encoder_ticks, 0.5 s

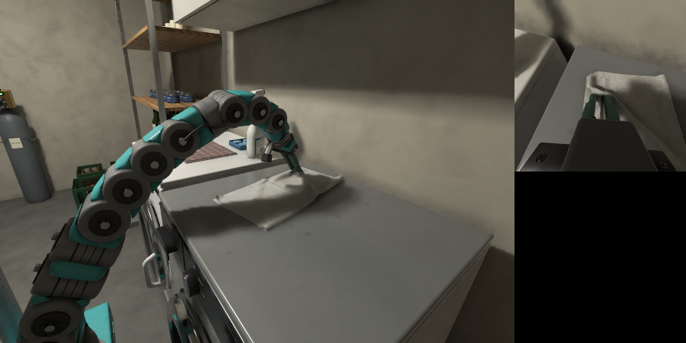R joints 8 11 -3 8 13 26 -12, 774 20 874, 61 11 -79, 19 -98 0, 16. Torso joints 214. Camera 233 -537 1155, 53 77 -37, 83 -56 2
2134,2175,2015,2134,2199,2346,1912,16,214

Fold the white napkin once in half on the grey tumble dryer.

2135,2184,2018,2112,2197,2366,1924,33,214
